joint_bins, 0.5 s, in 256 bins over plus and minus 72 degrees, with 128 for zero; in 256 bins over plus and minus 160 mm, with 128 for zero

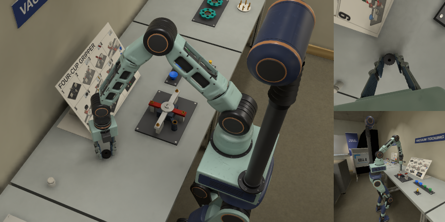R joints 1 45 18 109 -25 29 -100, 483 109 24, 0 1 -100, -72 -69 -1, 38. Torso joints 387. Base. Camera -70 937 1424, 23 -61 -76, -92 -39 4

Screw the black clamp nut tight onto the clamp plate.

130 125 130 129 129 130 127 0 128 128 128 128
